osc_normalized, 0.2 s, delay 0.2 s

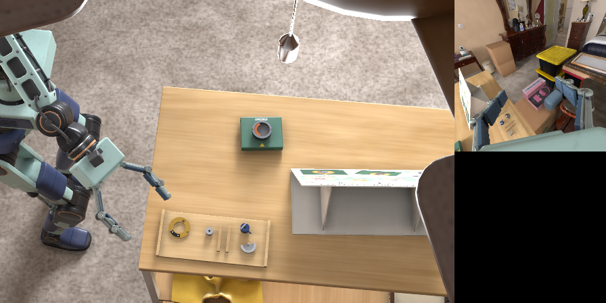R 456 -421 1269, 71 -55 -43, -55 -82 14, 117. Camera 655 -930 2807, -2 40 -92, 100 9 1

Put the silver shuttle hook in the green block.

[0.243, 0.071, -0.204, 0.061, 0.055, -0.004, -0.50]
